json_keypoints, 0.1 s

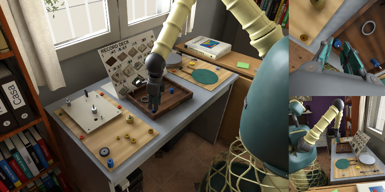R 597 31 87, 1 -4 -100, 1 -100 4, 31. Base. Camera 383 780 734, 26 -75 -61, -95 -33 -1
{"arm": {"points": [595.5, 35.4, 206.5, 596.4, 56.2, 85.6, 597.0, 4.8, 87.7]}, "base": [0.0, 0.0, 0.000]}

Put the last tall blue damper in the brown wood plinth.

{"arm": {"points": [604.2, 68.7, 221.4, 604.7, 92.6, 100.6, 605.3, 37.1, 102.4]}, "base": [0.2, 0.0, 0.000]}
